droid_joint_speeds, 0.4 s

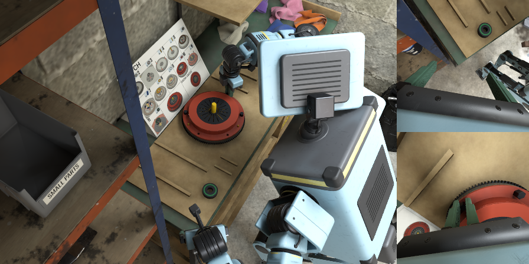R joints 136 40 -96 100 -81 91 -2, 534 -198 71, 0 0 -100, -87 49 0, 14. L joints 149 115 -78 138 119 -93 -16, 289 398 154, 33 -35 -88, -72 -70 0, 110. Torso joints 301. Base. Camera 89 724 1237, 31 -48 -82, -84 -55 0

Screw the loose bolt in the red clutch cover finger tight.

[0.00, 0.00, 0.00, 0.00, 0.00, 0.00, 0.01, 0.74, 0.00, 0.00, 0.00, 0.00, 0.00, 0.00, 0.00, 0.00, 0.000, 0.000, 0.000, 0.000]
